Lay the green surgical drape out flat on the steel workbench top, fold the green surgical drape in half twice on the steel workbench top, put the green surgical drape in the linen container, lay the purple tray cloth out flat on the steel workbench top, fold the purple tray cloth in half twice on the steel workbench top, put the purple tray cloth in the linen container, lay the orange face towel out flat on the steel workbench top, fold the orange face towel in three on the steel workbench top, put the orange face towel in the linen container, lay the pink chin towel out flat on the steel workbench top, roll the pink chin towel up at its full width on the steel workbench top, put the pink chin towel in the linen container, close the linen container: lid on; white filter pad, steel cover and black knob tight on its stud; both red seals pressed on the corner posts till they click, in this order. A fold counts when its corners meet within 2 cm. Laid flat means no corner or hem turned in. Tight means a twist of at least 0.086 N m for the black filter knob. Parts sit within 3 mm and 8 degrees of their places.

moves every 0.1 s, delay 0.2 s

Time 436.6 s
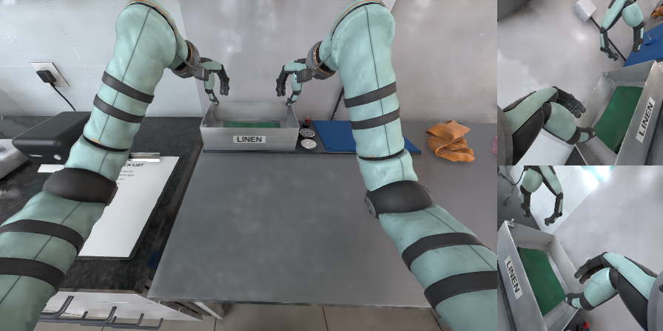C543 R527540363488596527461471587030t512518604i518561605m504561605e570562294 L482540363513596525457529414029t513482605i518439605m503440605e428556296 E501527

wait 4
R500498498
hold
hold
R500499498
hold
R503498495 L497498496
R509498490499501500500 L491498491500499501500
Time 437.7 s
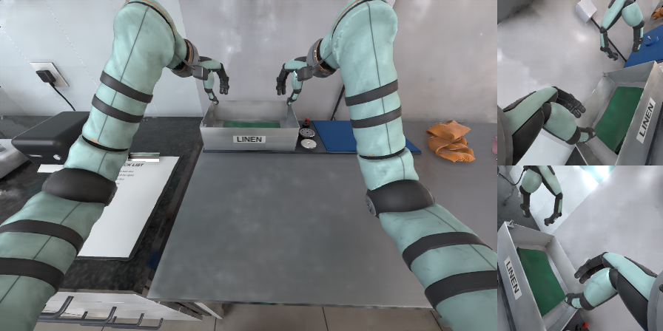C543 R527540363488596527461471587030t512518604i518561605m504561605e570562293 L482540363514596526457529415029t513482605i518439605m503440605e428556296 E501527

R516499483499502500500 L483498484499498501500
R523499475498504500500 L475500476498496501500
R528500470497505499500 L470500471497495501500
R529501468497504499500 L469500470497495501500
R530502469497504499500t500499500i500501500m500501500e527506490 L470502471497496501500
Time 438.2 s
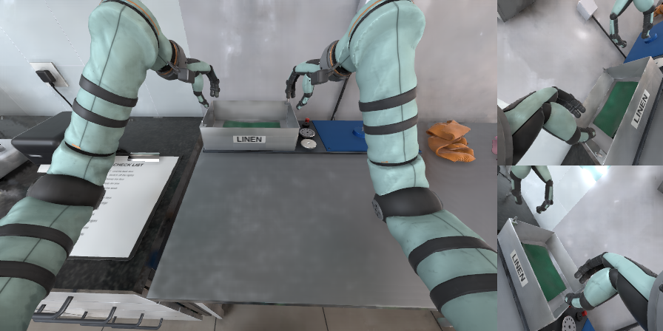C543 R534540356489596526464472589030t512518604i518561605m504561605e576565292 L475540356512596525460528413030t513482605i518439605m503440605e421557293 E501527

R530504470496505498500e529503489 L471504471497497501500
R529506471495505498500t500498500i500502500m500502500 L473506471496498501500e473503484
R528509471494505499500 L473508472496498502500e473504482
R528512471494505499500t500497500i500502500m500502500e541497477 L473512472496498502500e473505479
R528515471494505499500 L475516472496498501500
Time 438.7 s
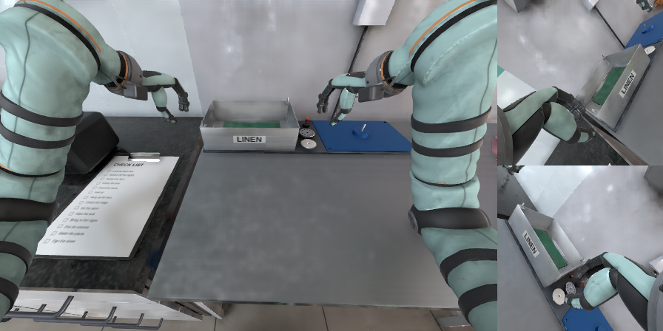C543 R550543340494597522472477593032t512517604i518562605m503562605e593567286 L459543340509597522466523409030t513482605i518439605m503440605e403559285 E501527

R527518471494504499500t500497500i500502500m500502500 L476519472496499501500
R525521472494504499500m500502500 L476522474496499501500
R521520477495504499500i500502500m500502500 L479520478496498501500
R515515483496503499500e513508483 L485515484496499501500e489510484
R509508489497502499500e506505491 L491508490
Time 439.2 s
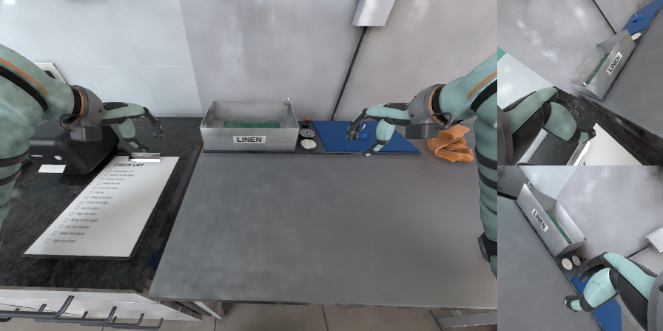C543 R566554323497599513481487597038t512514604i518564605m503565605e616569269 L444554325506598516468517407030t513482605i518439605m503440605e386565268 E501527

R501499500500500500500 L504496503501500500500
hold
hold
hold
hold
